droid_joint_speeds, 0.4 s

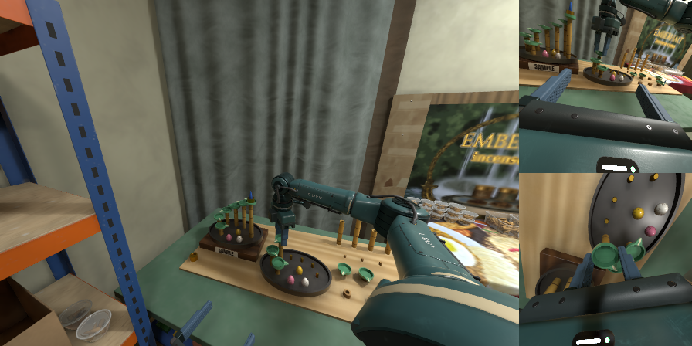R joints 76 69 -73 88 -95 94 -50, 466 -438 118, 0 0 -100, -92 38 0, 42. L joints 28 22 -73 111 155 7 57, 344 -156 111, 33 -94 7, -94 -34 0, 110. Torso joints 357. Base. Head -38 18. Camera 103 -57 530, 75 -58 -31, -61 -79 0

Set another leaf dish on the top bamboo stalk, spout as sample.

[-0.01, 0.00, 0.00, 0.00, 0.00, -0.01, 0.00, 0.64, 0.00, 0.00, 0.00, 0.00, 0.00, 0.00, 0.00, 0.00, 0.000, 0.000, 0.000, 0.000, 0.00, 0.00]
